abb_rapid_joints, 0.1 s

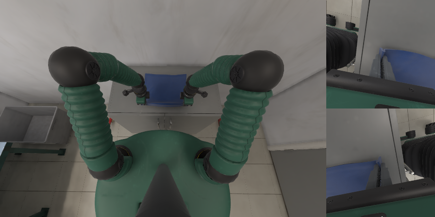R joints 1 33 13 123 -16 25 -66, 415 -134 844, 0 0 -100, -100 0 0, 5. L joints 3 34 15 123 -20 25 -63, 415 134 843, 0 0 -100, 100 0 0, 5. Torso joints 631. Base. Head 1 69. Camera 89 1 1592, 36 1 -93, 3 -100 0
T_ROB_R: MoveAbsJ [1.1,33.2,12.8,122.9,-16.3,25.3,-65.6], vmax, fine, tool0;
T_ROB_R: g_MoveTo 5.0;
T_ROB_L: MoveAbsJ [3.2,33.6,15.2,123.1,-19.7,25.2,-62.7], vmax, fine, tool0;
T_ROB_L: g_MoveTo 4.8;
Set_torso [630.7];
Set_base [0.0,0.0,0.0];
Set_head [1.5,68.8];

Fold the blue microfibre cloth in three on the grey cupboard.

T_ROB_R: MoveAbsJ [3.0,35.0,14.5,117.3,-15.0,31.8,-67.9], vmax, fine, tool0;
T_ROB_R: g_MoveTo 2.9;
T_ROB_L: MoveAbsJ [4.6,35.5,16.8,117.6,-18.4,31.8,-64.7], vmax, fine, tool0;
T_ROB_L: g_MoveTo 3.1;
Set_base [0.1,0.0,0.0];
